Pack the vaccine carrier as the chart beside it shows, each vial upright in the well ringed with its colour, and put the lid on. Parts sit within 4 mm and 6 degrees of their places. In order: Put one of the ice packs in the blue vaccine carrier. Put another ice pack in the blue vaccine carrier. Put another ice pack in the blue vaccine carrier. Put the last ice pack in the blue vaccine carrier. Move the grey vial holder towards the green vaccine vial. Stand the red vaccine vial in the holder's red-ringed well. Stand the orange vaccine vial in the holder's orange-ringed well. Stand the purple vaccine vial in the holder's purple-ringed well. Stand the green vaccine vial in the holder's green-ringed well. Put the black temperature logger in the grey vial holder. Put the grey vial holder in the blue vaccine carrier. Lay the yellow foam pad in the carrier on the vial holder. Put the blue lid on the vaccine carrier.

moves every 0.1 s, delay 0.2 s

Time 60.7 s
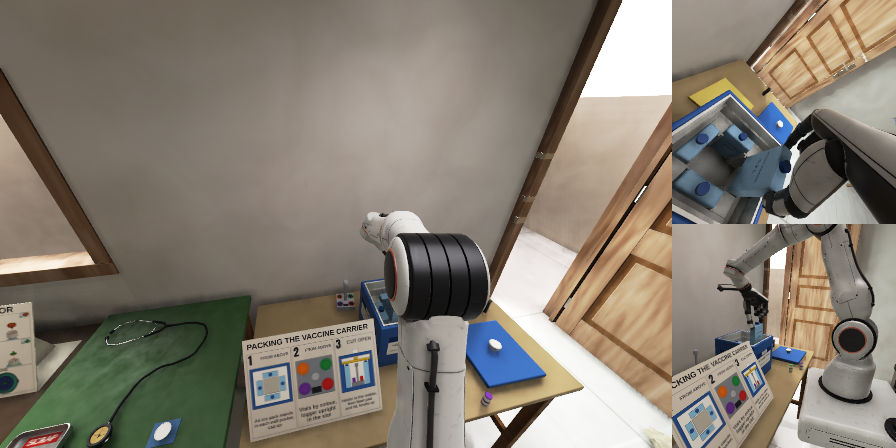C528 R568649392504597475598501520056t521513677i521618678m509564589r486561580l469559572e531548301

R500510498
R500514499
R500522499
R500530499
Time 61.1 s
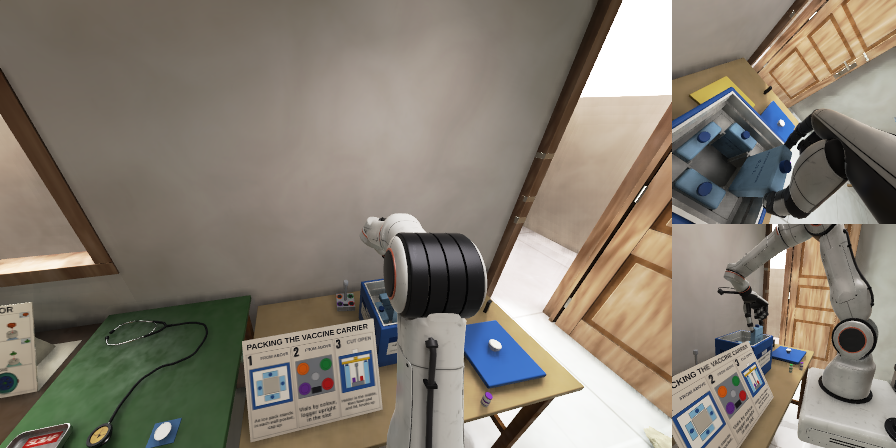C528 R568654392504597475598501520056t521513677i521618678m509564589r486561579l468559572e532548302

R500539499500500500500
R500543499
R500539499
R500529498
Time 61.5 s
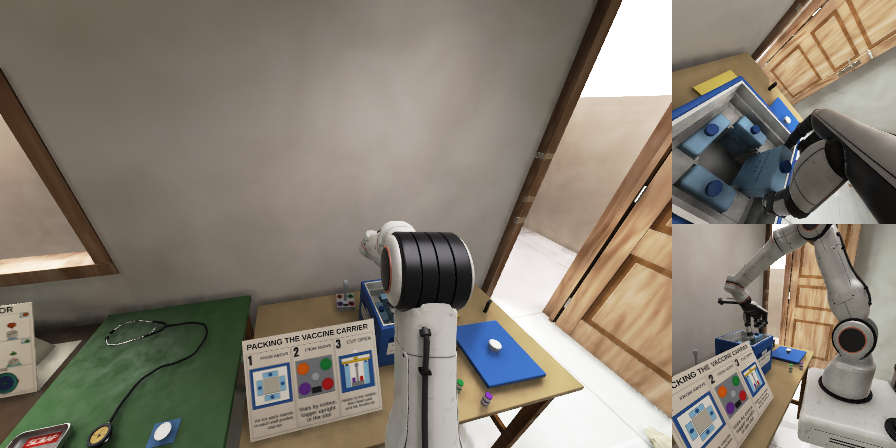C528 R568671392504597474598501519056t521513677i521618678m509564589r486561579l468559572e532552310

R500518499
R500511499
R500504499
hold
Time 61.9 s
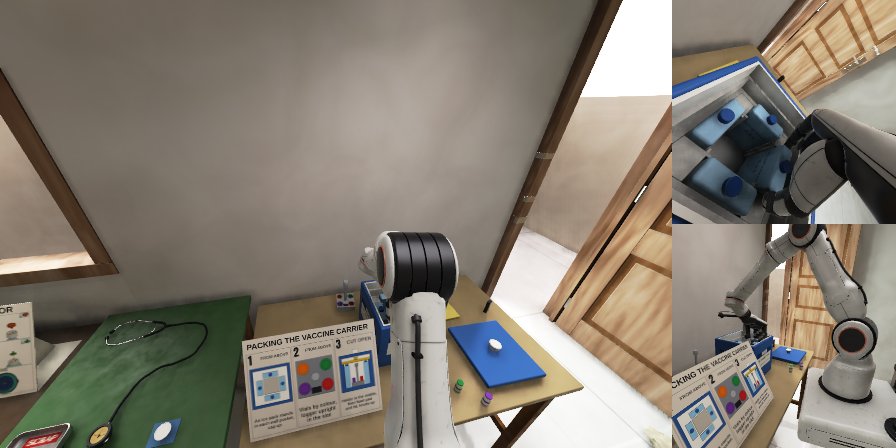C528 R568682392504597475598501519056t521513677i521618678m509564589r486561579l468559572e532556315

hold
R500499499t500512500i501488500
Rt500499500i500499500
Ri500501500
Rt500499500i500502500
Rt500499500i500502500
Rt500498500i500502500
Rt500495500i500506500m500499506r500498506l501498505
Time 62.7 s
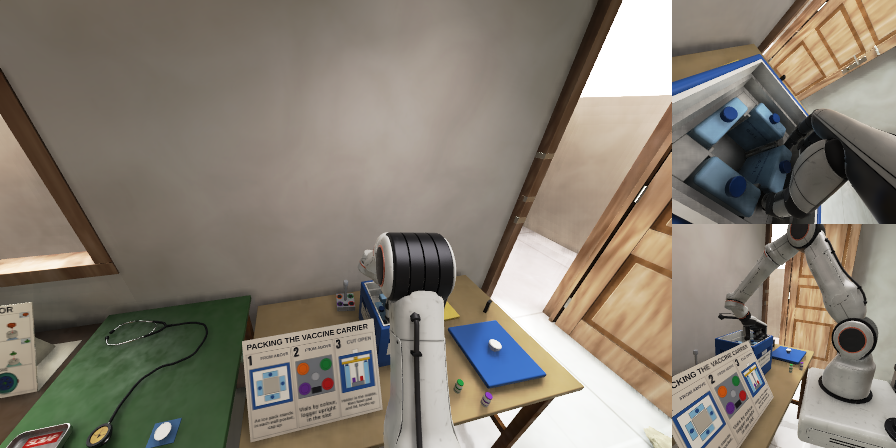C528 R568682392504597475598501519060t521510677i520620678m509564589r486561579l468559572e532556315

Rt500496500m500498510r500498507l501498504
Rt501498500i501504500m500497511r500497513l501497508
R500499498m500500509r500498512l501499504
R500498498m500501506r500499513
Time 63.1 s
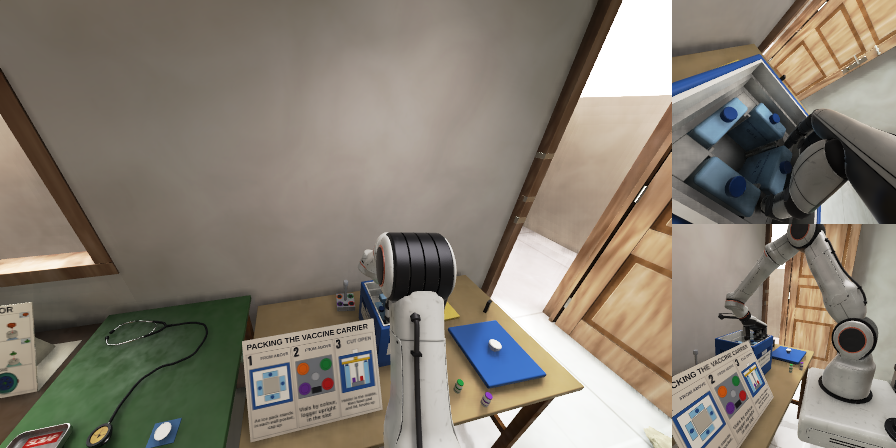C528 R568682392504597475598501519066t521506677i520626678m509562597r486559585l469557576e532556315

R500490498m500501504r499501509l501500502
R501480498501500500500t500501500i500497500r500501503l501499505
R500468498502499500500t500507500i500492500m500500501r500500497
R500461499502498500500t500510500i500488500r500500495
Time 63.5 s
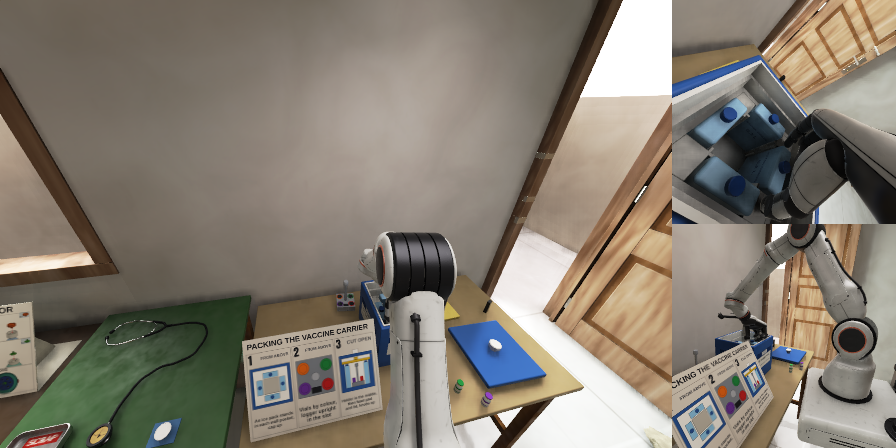C528 R568679392505597475598500520066t522506677i521626678m509562605r486557599l470556581e532554312

R498454500503496501500t500510500i500488500r500500496l500500501
R495453503505495502500t500510500i500488500
R485461513507493502500t500509500i500488500
R475474525507492502500t500509500i500488500
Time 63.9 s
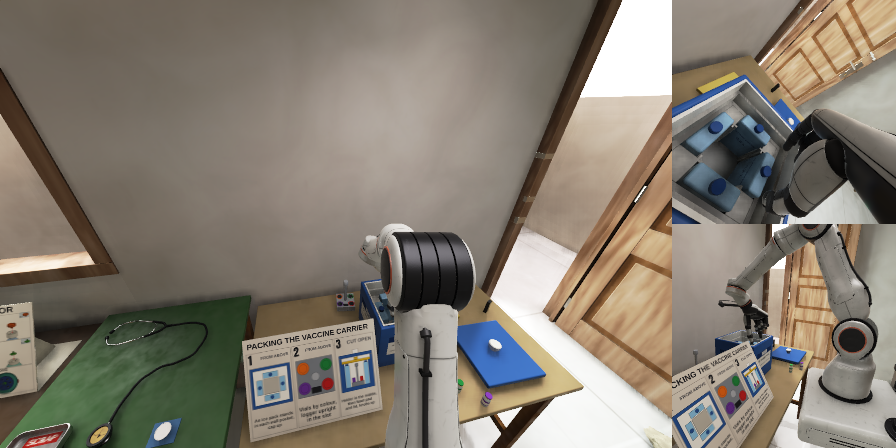C528 R567659393505598481597500525047t522518677i521611678m509562605r486557595l470555585e531547300

R469486532507492502500t500510500i500490500
R466495534507493503500t500510500i500495500
R466500535506493503500t500500499i500499500
R466502536506493503500t500505499i500492499m500500499r500500498l500500499
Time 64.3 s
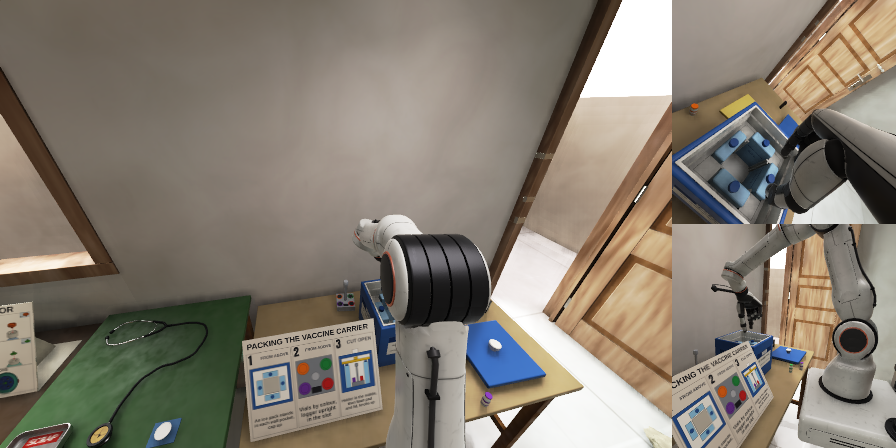C528 R554651407503600492593500536029t522530677i522599678m509562605r486557594l470555585e529547300

R465502536507493504500t500502500i500498500m500500501r500500499l501500500
R466502534507494504500m500500501
R466502535507494504500t499504500m500500501l500500501
R466502536507493504500t500506499i500494499m500500498r500500499l500500499
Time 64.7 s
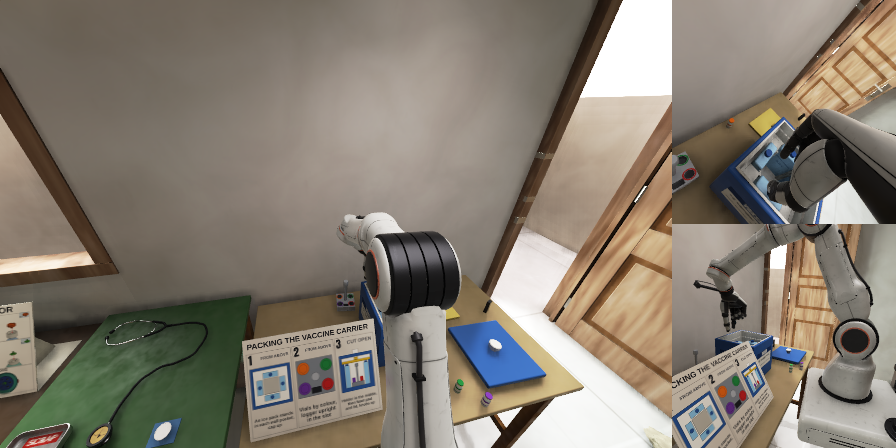C528 R539652423500600500589500545025t522533677i522596678m509562605r486557593l470555584e525551307

R466504535507493504500t499502500i499500500m499500500r500500501l500500501
R466507535506493504500m500500501
R469515533506494504500m500500501r500500501l500500501
R473523530506495504500i500501500
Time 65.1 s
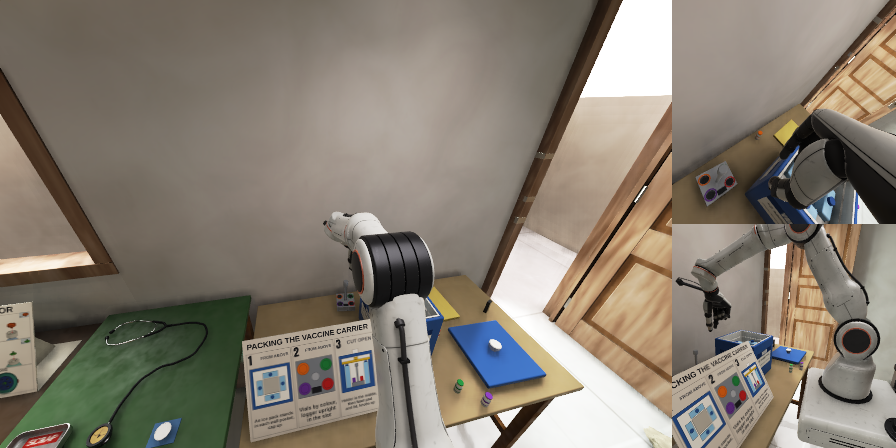C528 R526654437495600507585500553020t521537676i522595678m509562605r486557594l470555584e521557316

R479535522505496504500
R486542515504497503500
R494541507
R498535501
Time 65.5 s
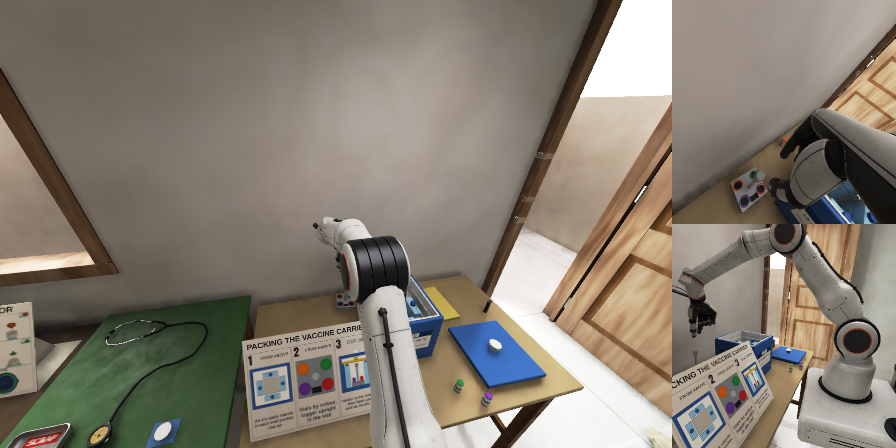C528 R514668450490599513580501560022t521535677i522597678m509562605r486557594l469555585e517565325

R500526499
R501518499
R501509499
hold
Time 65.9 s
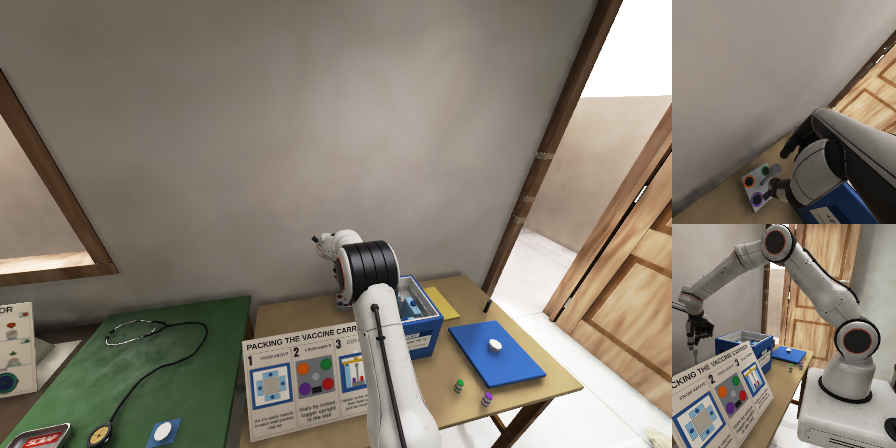C528 R513679451489598514580501560022t521535677i522597678m509562605r486557594l469555585e516569328

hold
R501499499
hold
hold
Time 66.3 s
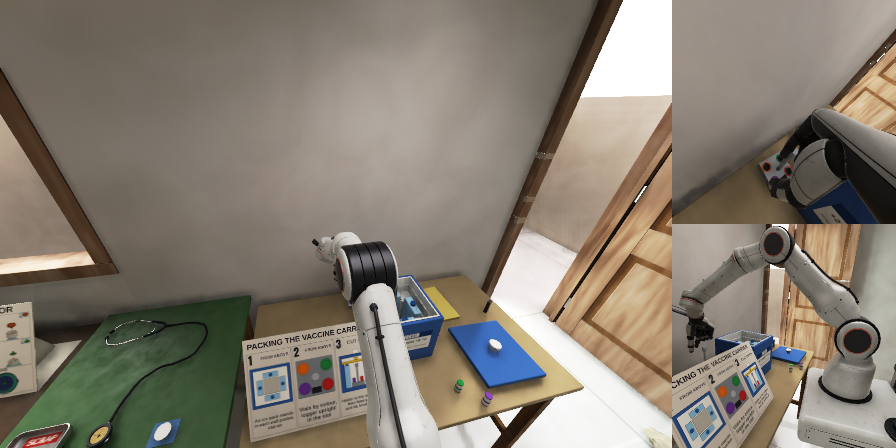C528 R513681451489598514580500560022t521535677i522597678m509562605r486557594l469555585e516569329

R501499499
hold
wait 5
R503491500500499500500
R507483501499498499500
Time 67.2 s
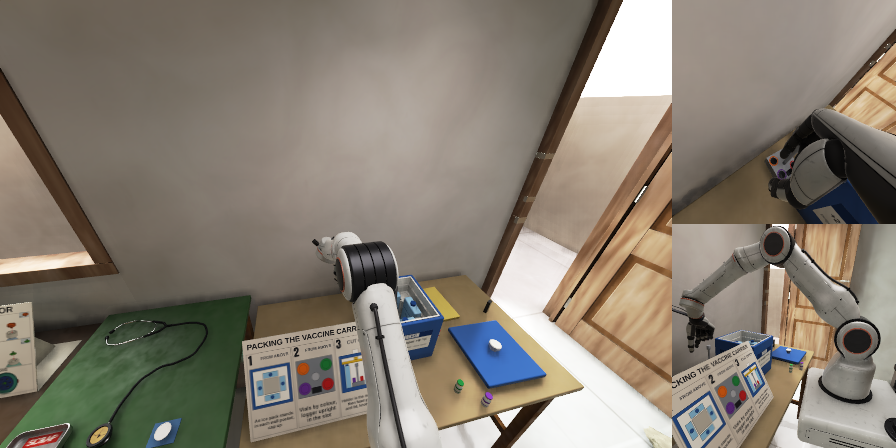C528 R513681451489598514580500560022t521535677i522597678m509562605r486557594l469555585e516569329

R518481503497496497500
R529485505495494496500
R538491508494492495500
R541496509493491494500
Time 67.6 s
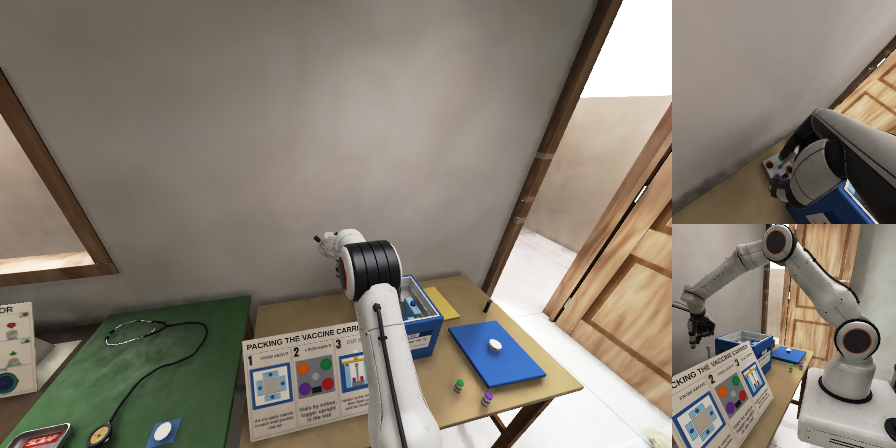C528 R519675452492599511577500563022t521535677i522597678m509562605r486557594l469555585e520568328

R533508506495492495500
R522516503497495496500
R510518500499498498500
R502513500
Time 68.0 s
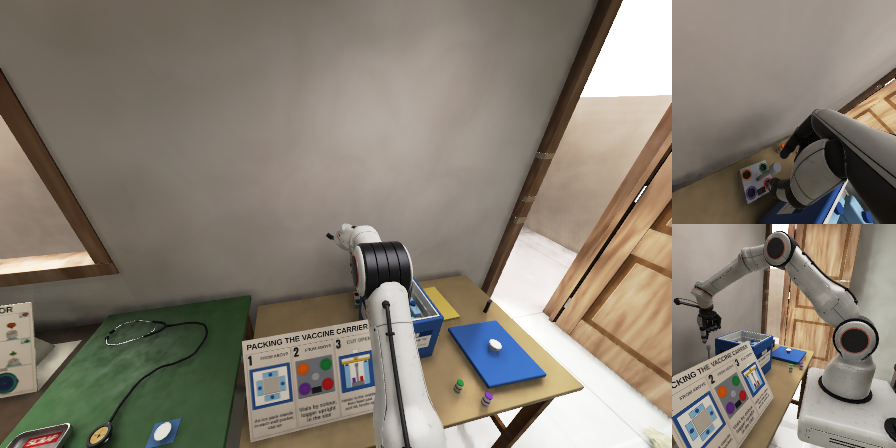C528 R534676454498600501569501572022t521535677i522597678m509562605r486557594l469555585e525572332

R500507499
hold
hold
hold
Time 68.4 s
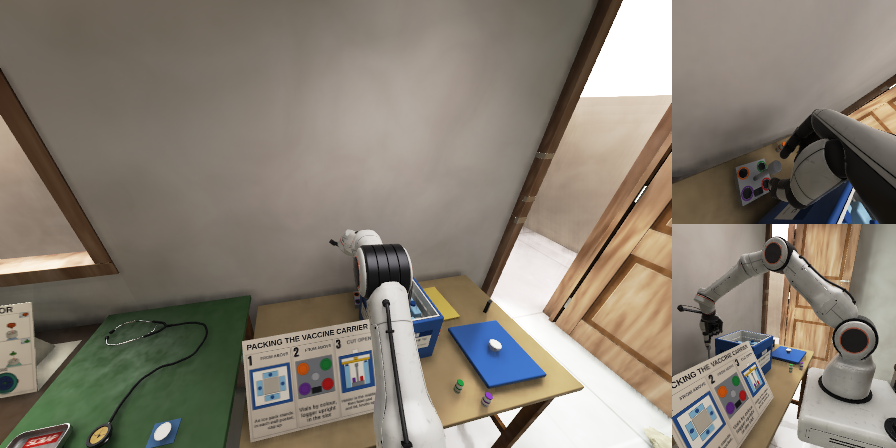C528 R536681455499600500568500573022t521535677i522597678m509562605r486557594l469555585e525573333

hold
hold
R499499499
hold
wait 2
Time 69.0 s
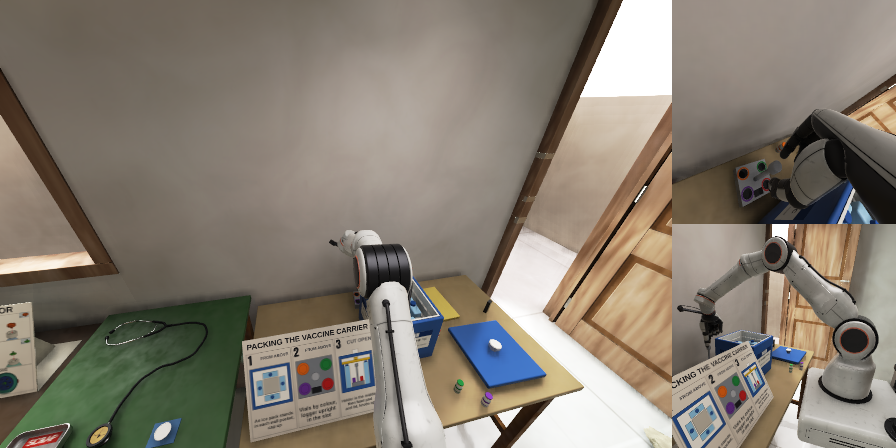C528 R536681455499600500569500573022t521535677i522597678m509562605r486557594l469555585e525573333

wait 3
R503506502
R506513505t500504500i499497500
R505515504t501506500i500495500
R501510501i500495500
R500505499t500505500i500494500
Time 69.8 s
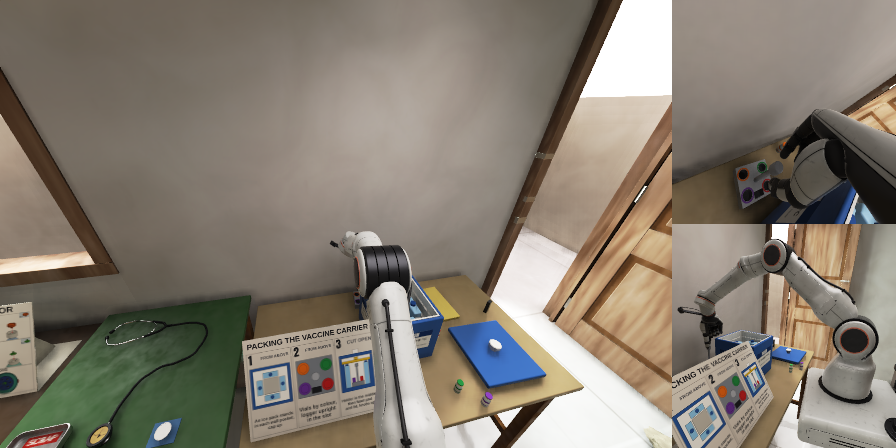C528 R537685456499600500569500573020t521537677i521596678m509562605r486557594l469555585e525576335

Rt500504500i500495500
Rt499504500i500494500
Rt500505500i501494500
Rt500505500i501494500
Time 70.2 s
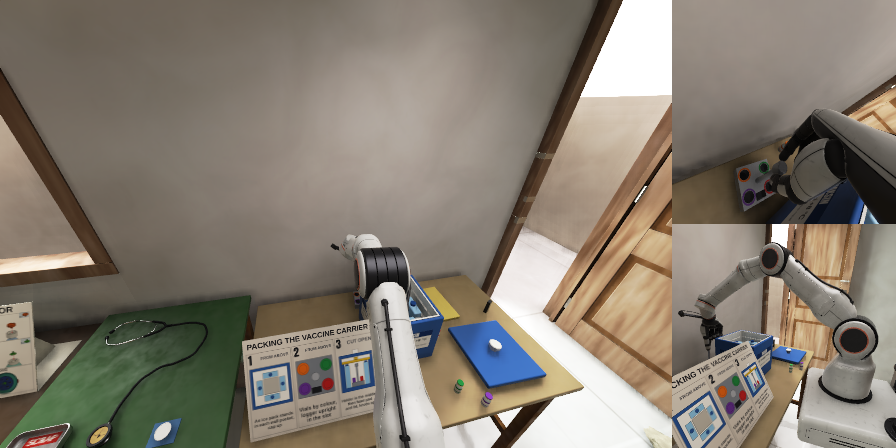C528 R537687456499600500569500573010t521544677i522588678m509561605r486557594l469555585e525577336

Rt500504499i500495499r500500499l501500499
Rt501511496i501489496m500500497r500500496l501501497
Rt502518494i503482493m500499495l501501496
Rt502521493i503481493r500500496l501501496
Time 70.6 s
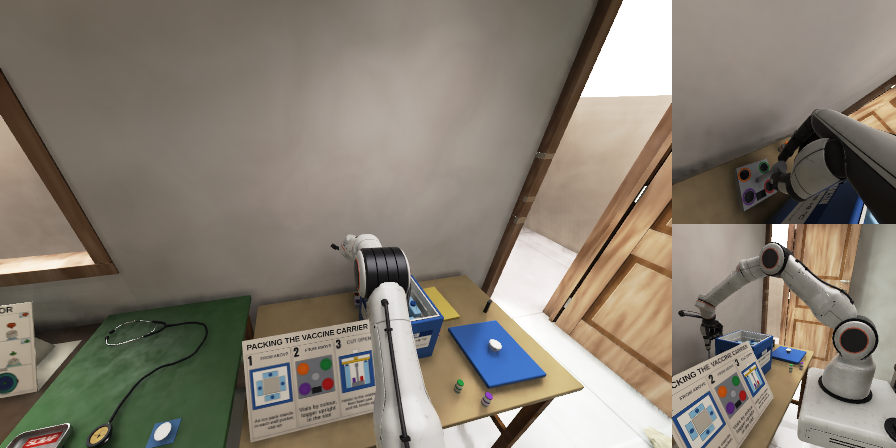C528 R537687456499600501569500573007t521545677i522586679m509561605r486557594l470555585e525577336

R500499499i503481494m500500495r500500496l501501496
Rm500500495r500500496
Rr500500496l500501497
R500497499i503481493m500500496r500501496l500501497
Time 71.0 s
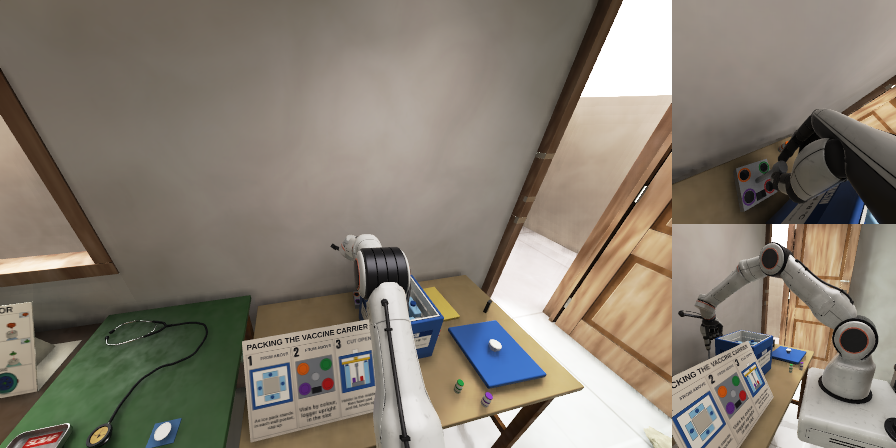C528 R537687456499600501569500573006t521546676i522585678m509561599r486557588l470557579e525577336

R500489499m500500496r500501496l500501497
R500478499
R500466499m500500496r499501496l500501497
R500457499
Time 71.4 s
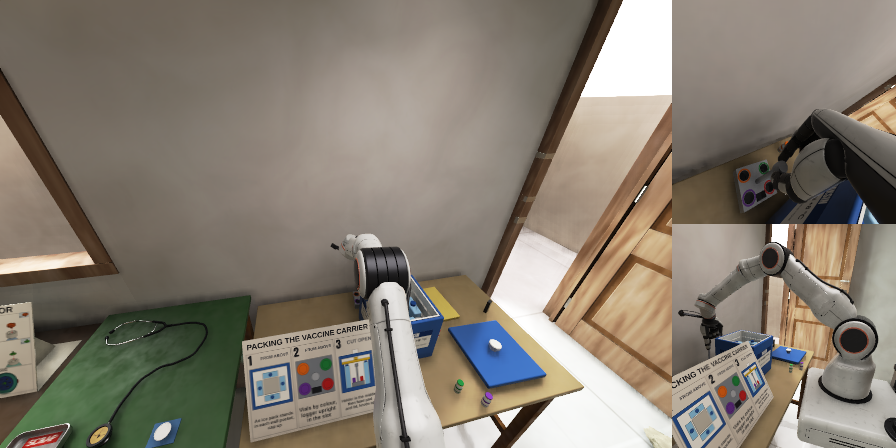C528 R537683456499600501569500573006t521546676i522585678m509562594r486558583l470558575e525575334

R500451499m500501497r499501497l500501498
R500448499t502520494m500502498r500502499l500501499
R500445499
R500445499
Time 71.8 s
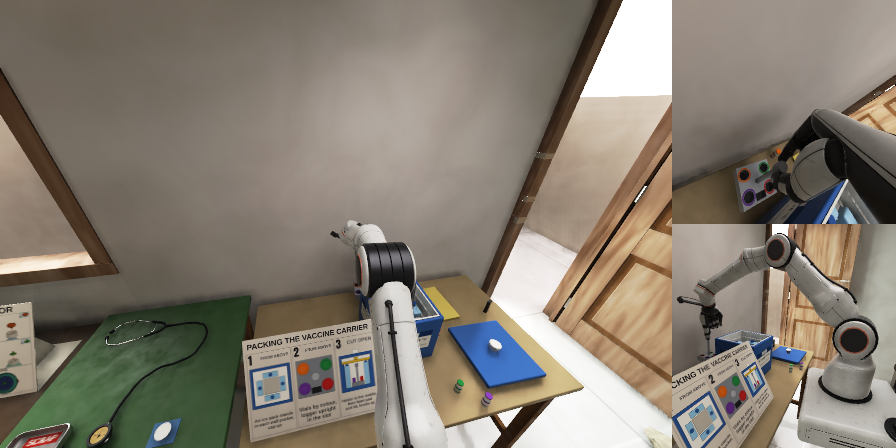C528 R537666456499600501569500573006t521546676i522585678m509562591r486559580l469559573e526568329

R500445499m500501499r499502499
R501446498499499500500
R503447494499498500500
R506449487500496500500
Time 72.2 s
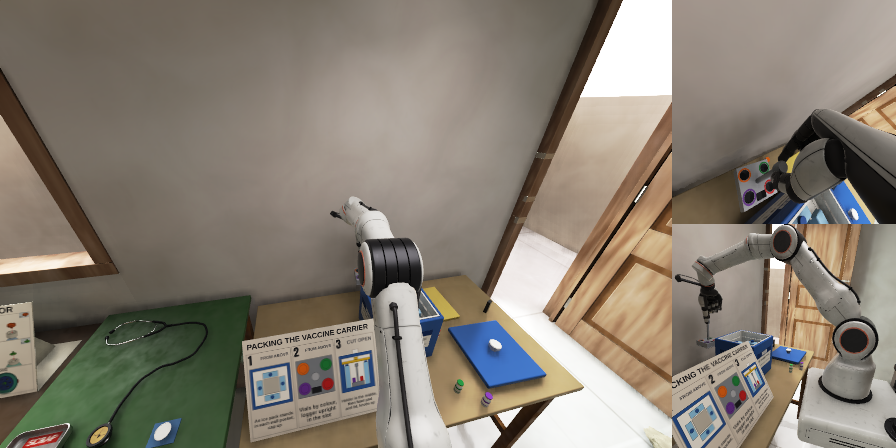C528 R537642456499600501568500573007t521546676i522585678m510564589r486561580l469560572e526564325

R510455475500492500500
R514464465500488500500
R518477457500485500500
R519488453499484501500
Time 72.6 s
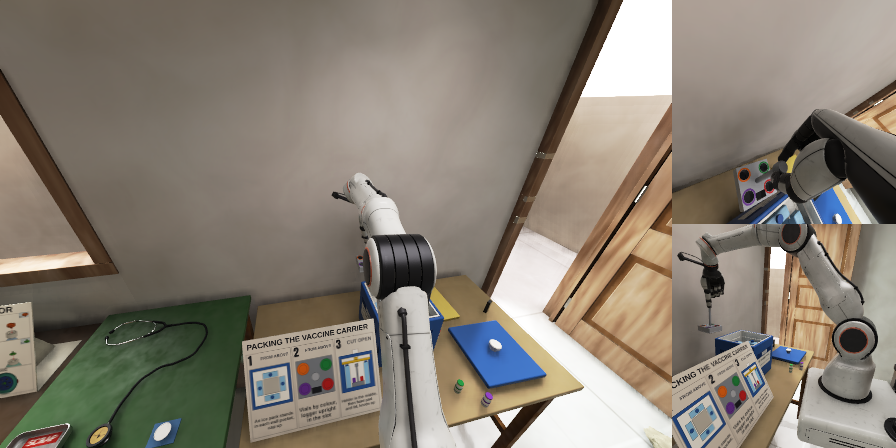C528 R541620446500600501559499581007t521546676i522585678m510564589r485561579l469560572e529554312

R520494450499483501500
R520497450499483500500
R520499451499484500500
R519499453499485501500
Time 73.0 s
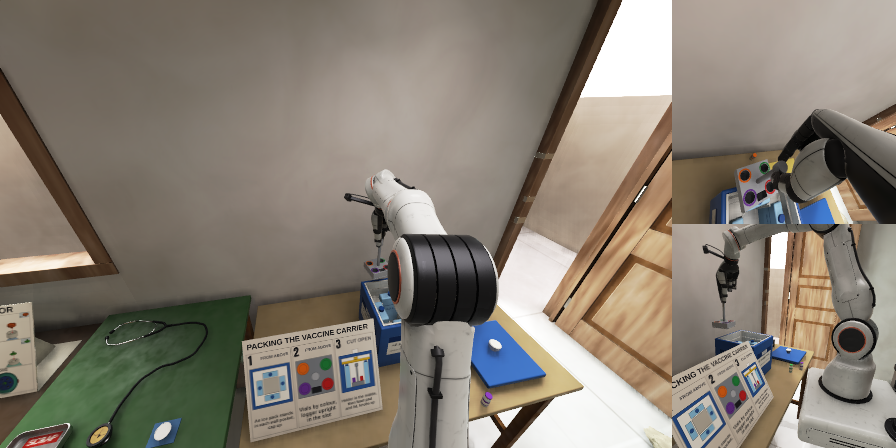C528 R549617426500600501536499593007t521546676i522585678m510564589r485561579l469560572e533543290

R518499457499486501500
R517499459499486501500
R515499462499487501500
R515499462499487500500
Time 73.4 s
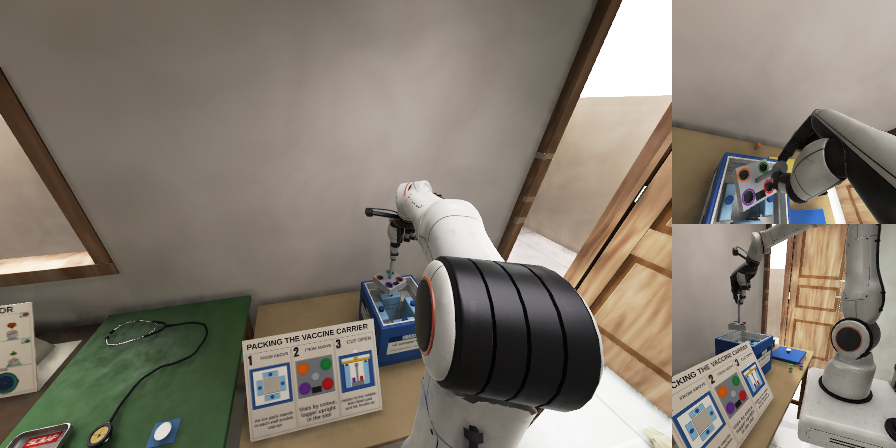C528 R557617407500600501514499599007t521546676i522585678m510564589r485561579l469560572e533540273

R515499462499487500500
R516499462498487501500
R516499462498487501500
R516499461498487501500
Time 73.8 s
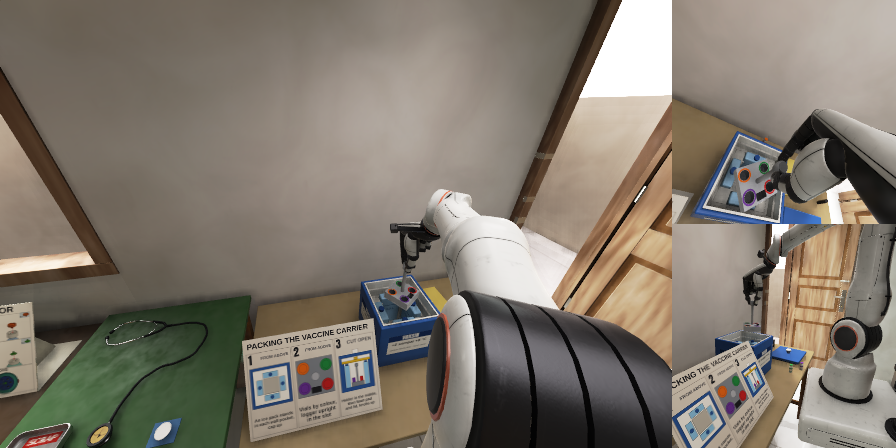C528 R564617390500600502494498600007t521546676i522585678m510564589r485561579l469560572e530540262

R517499459498486501500
R518500457498485501500
R518503456498485500500
R518509456498485500500
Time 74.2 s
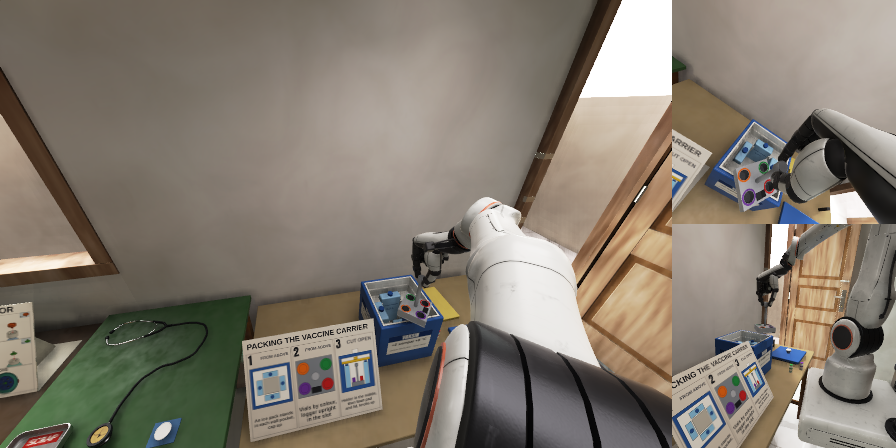C528 R571617372500600502473498596007t521546676i522585678m510564589r485561579l469560572e525540257

R517520459497485501500
R515531464497487501500
R511542475497491501500
R506549484497494501500
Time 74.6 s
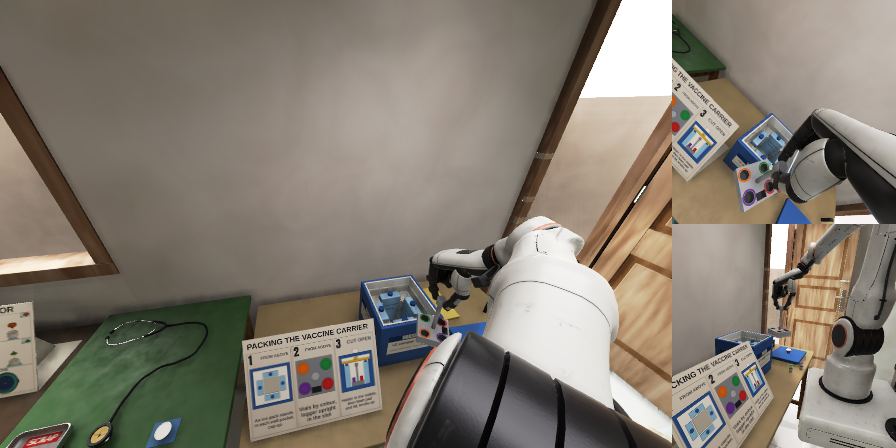C528 R578625355501600503453498588007t521546676i522585678m510564589r485561579l469560572e524540258

R503553493
R501553498
R500553499
R499553500
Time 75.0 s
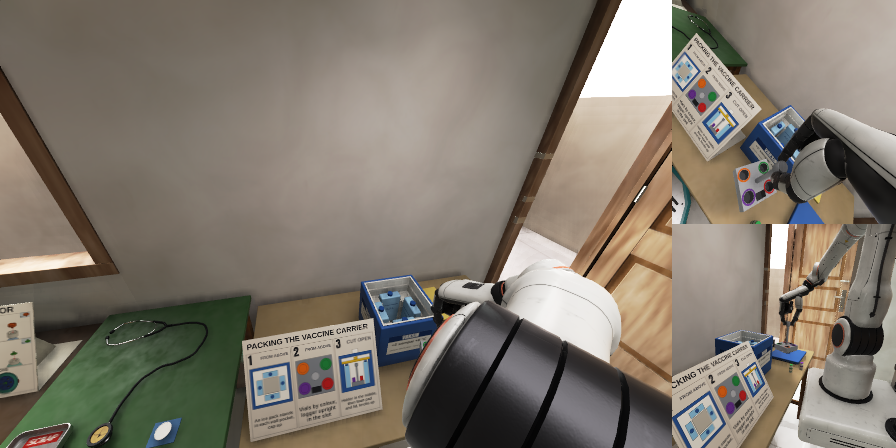C528 R580644350499600500449499586007t521546676i522585678m510564589r485561579l469560572e531540265

R499553500
R500550500
R500544500
R499536499
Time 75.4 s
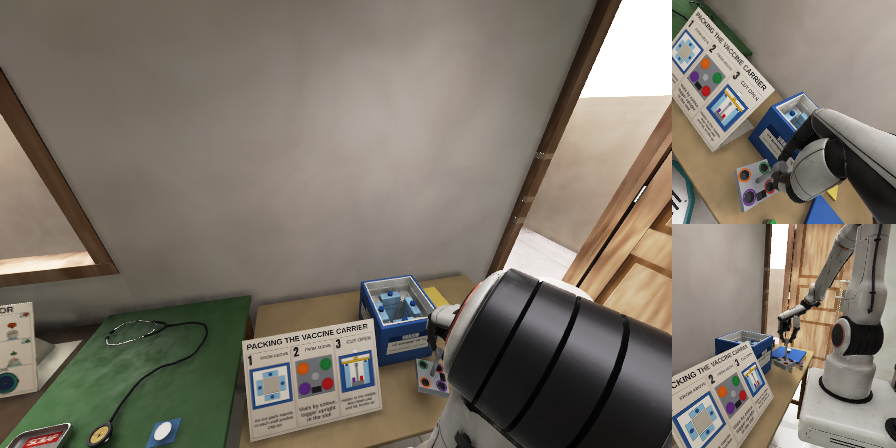C528 R580671350499600499449500586007t521546676i522585678m510564589r485561579l469560572e542541274

R499526499
R500517500
R500508500
hold
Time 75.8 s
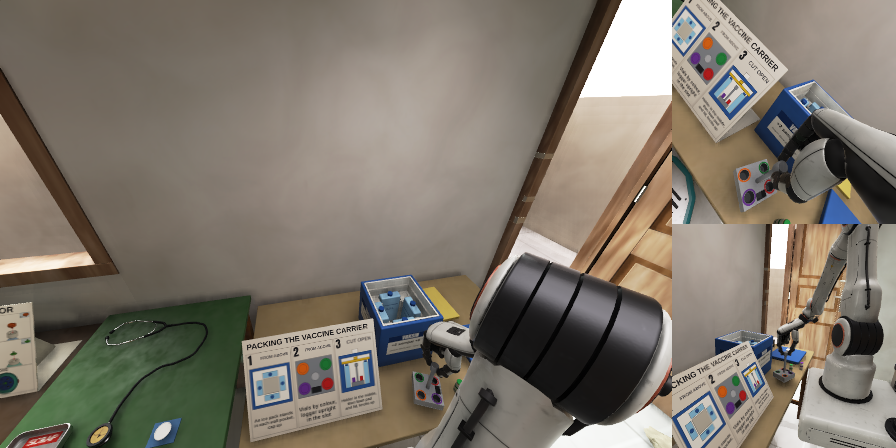C528 R580683350499600499449500586007t521546676i522585678m510564589r485561579l469560572e549543280

hold
hold
R500500500
hold
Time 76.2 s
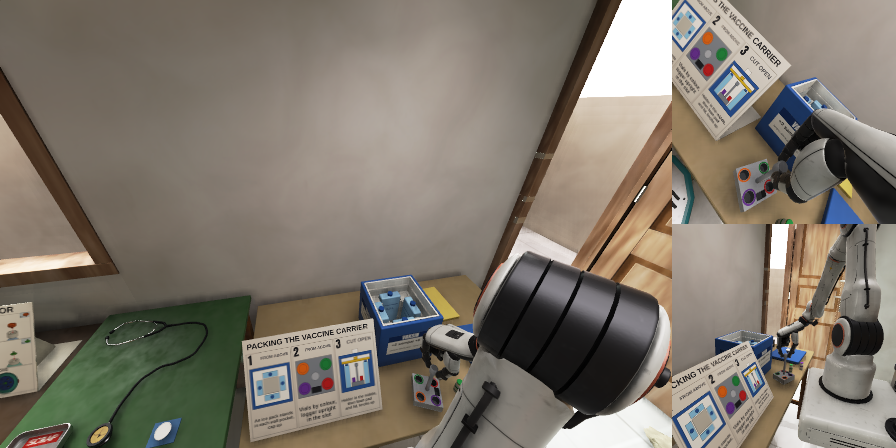C528 R580684350500600500449500586007t521546676i522585678m510564589r485561579l469560572e549543280

hold
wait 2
R499500501
hold
hold
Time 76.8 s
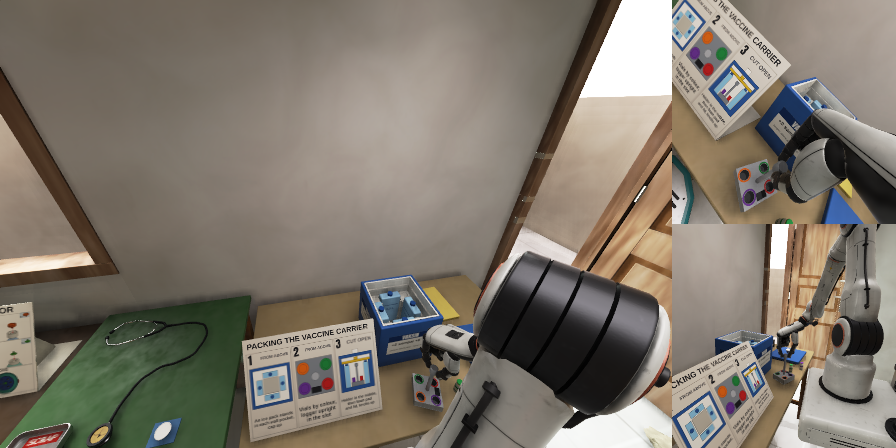C528 R580684350500600500449500586007t521546676i522585678m510564589r485561579l469560572e549543280

hold
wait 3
R500501499
R500504499
R499505500
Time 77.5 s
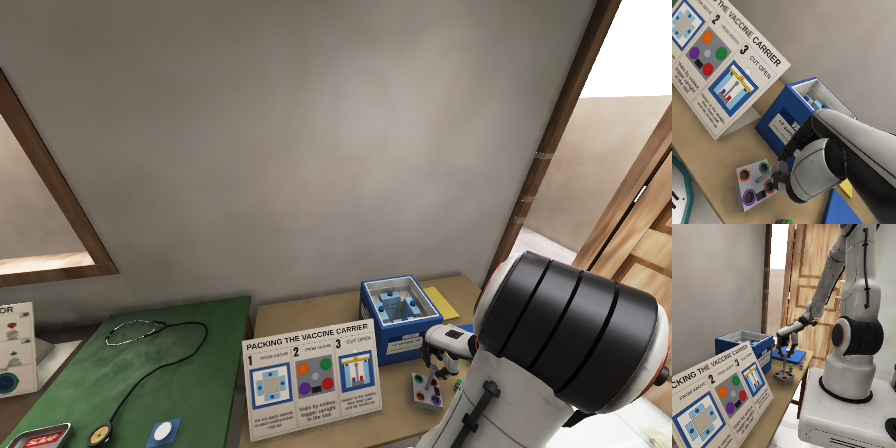C528 R580684351500600500449500586007t521546676i522585678m510564589r485561579l469560572e550543281

R499505500501500500500
R500504500
hold
R500501500
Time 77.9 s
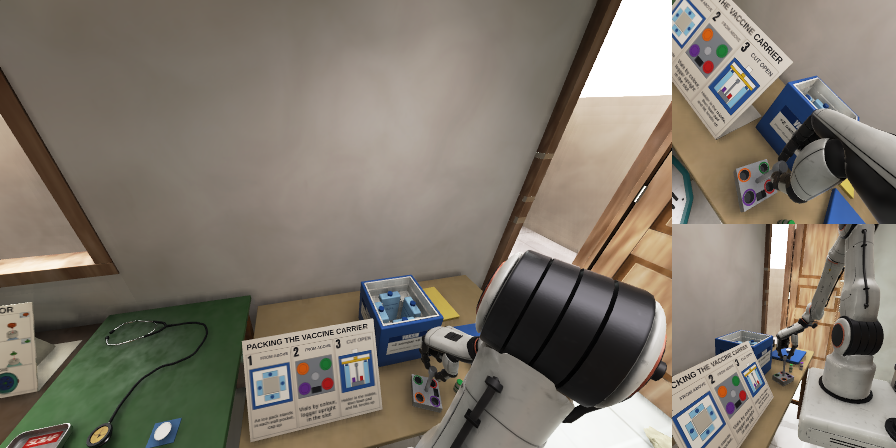C528 R580687351500600501449499586007t521546676i522585678m510564589r485561579l469560572e551544282

hold
hold
hold
Rt501510497i501490497
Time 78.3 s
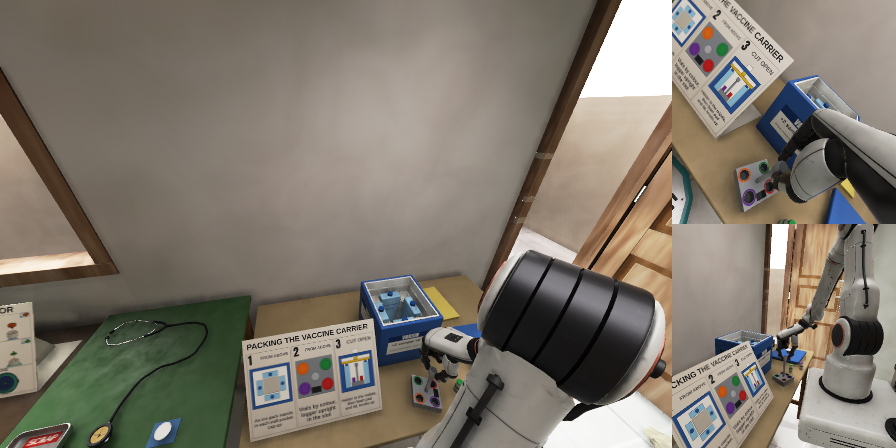C528 R580687351500600501449499586007t521546676i522585678m510564589r485561579l469560572e552544282

R499498500t501500500i500499500
Rt500499500i500501500
Rt500499500i500502500
Rt500499500i500502500
Rt500498500i500502500
Rt500492500i499509500m500497504r500497504l501497503
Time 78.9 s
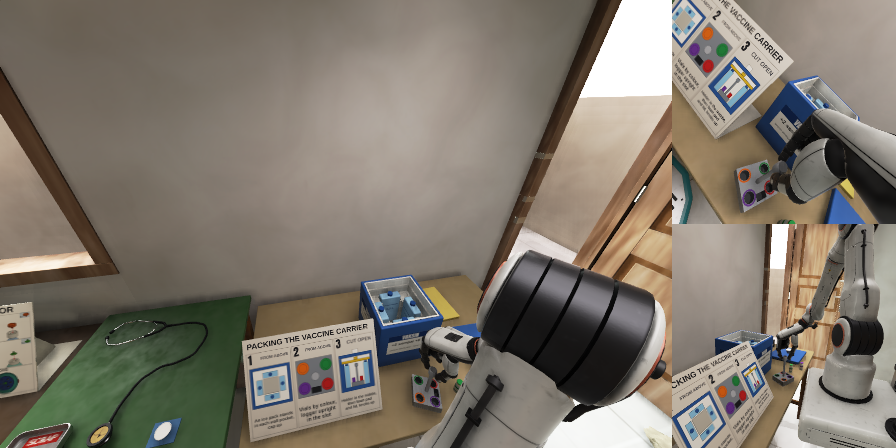C528 R580687351500600501449499586010t522544677i522587678m510564589r485561579l469560572e551544282

Rt500493500m500499505r501496505l500498504
Rt500496500m499498511r500497510l501497508
Rt500499500m499499507l501499504
R500498499t500501500i500499500m500500505r500499505
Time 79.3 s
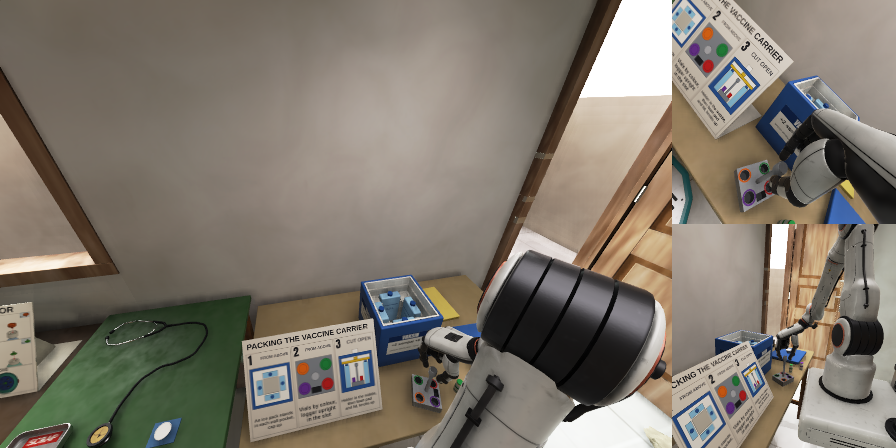C528 R580687351500600501449499586020t521537677i521595678m510563593r486558584l469557576e551544282

R500490499m500500503r500500503l501500502
R502481500499500500500m500500503r500500503
R513476502499501500500m500500503r500500503
R526478503499502501500m500500503r500500502l500500503
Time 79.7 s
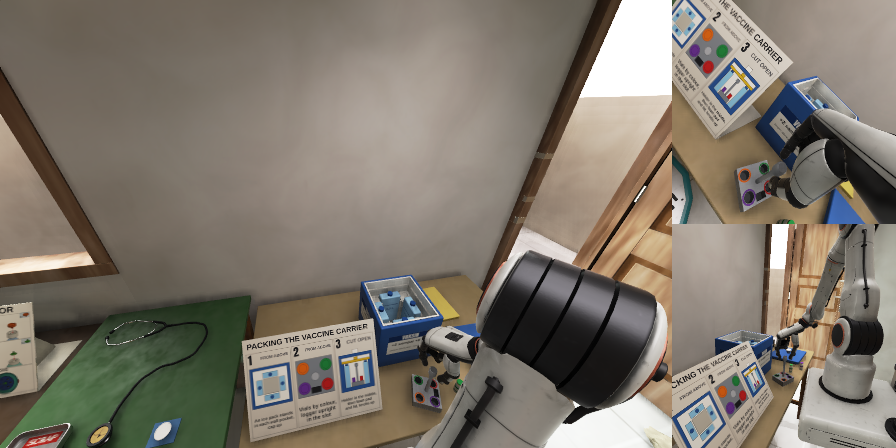C528 R581683351500600501449499586019t521537677i521596678m509561601r486557591l470556581e549543280

R540488505499503502500m500500503
R549499506498503503500m499500503r500500501
R553508507498503503500m499501502l501499501
R552511508498504502500l501499501
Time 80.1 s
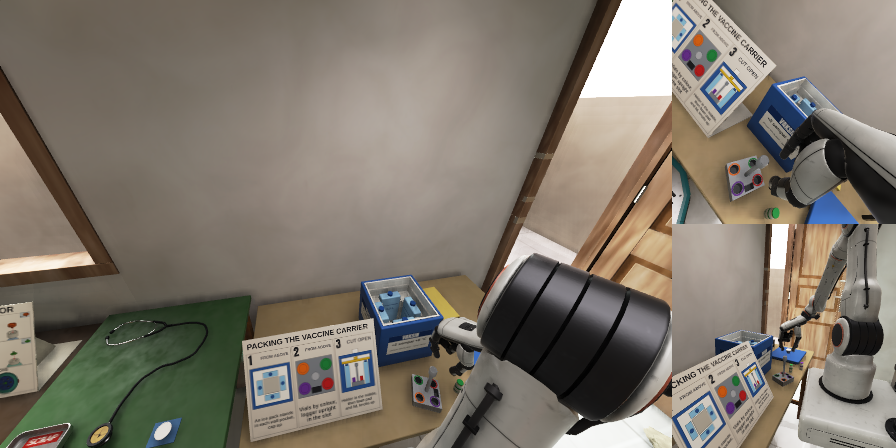C528 R594677352498600500452499588019t521538677i521596678m509561604r486557593l469556584e556545282

R550513511499504501500m500501501
R547514517499505501500
R536516528499505502500
R522516540499505502500
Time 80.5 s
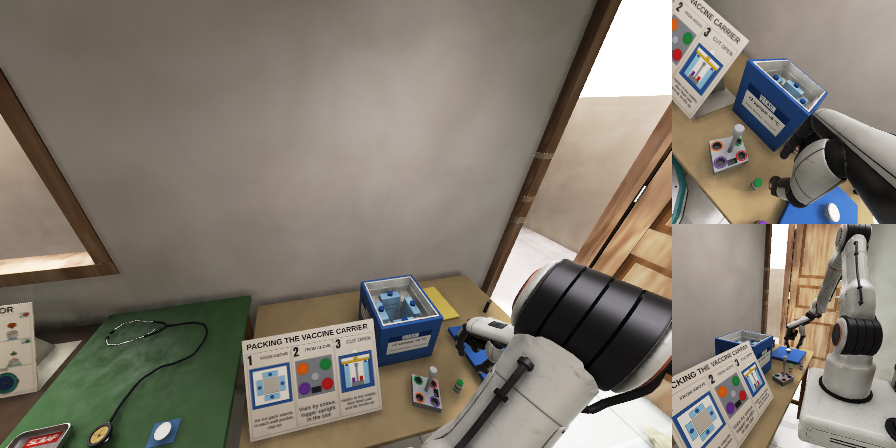C528 R616682356493600497457499590020t521538677i522596678m509562605r486557594l470555584e573555290

R505515547499505501500
R492513549500505501500
R484511550500504500500
R481512549500504500500
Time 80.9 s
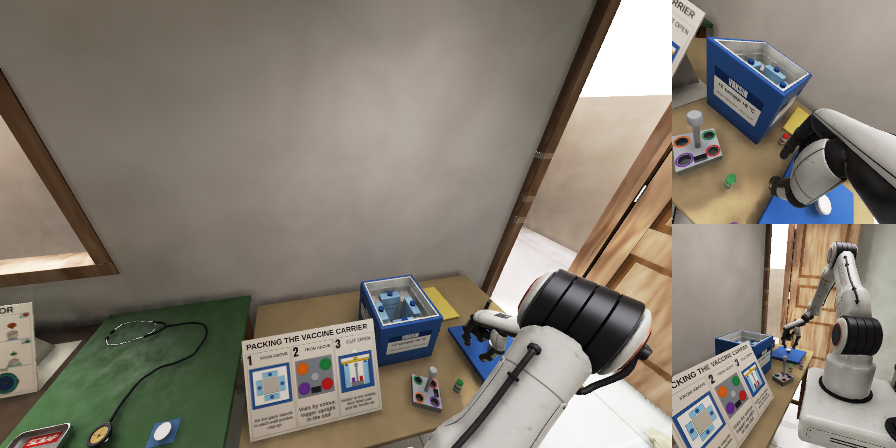C528 R622690376487599495464500593020t521538677i522596678m509562605r486557594l470555584e581566301

R480514548501504501500
R481517544502503501500
R485520536502503501500
R489521525
